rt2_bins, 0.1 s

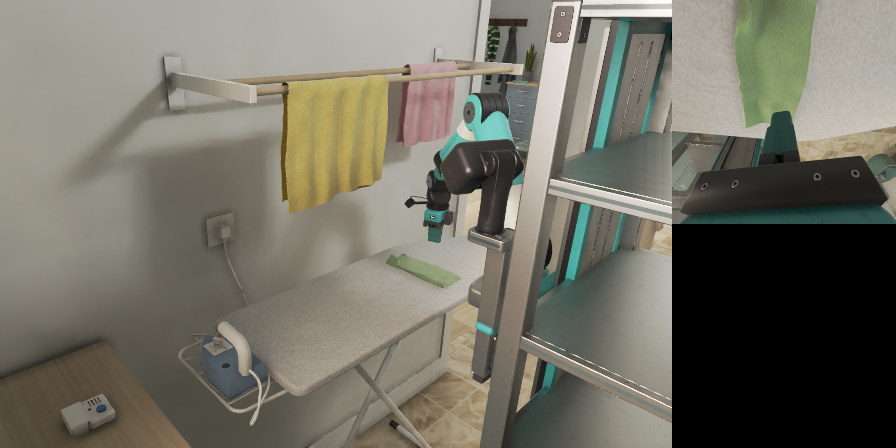R 602 -289 999, 0 -1 -100, 31 -95 1, 0. Camera -253 935 1627, 68 -63 -37, -68 -74 2

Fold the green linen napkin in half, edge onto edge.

0 144 128 120 127 127 146 255
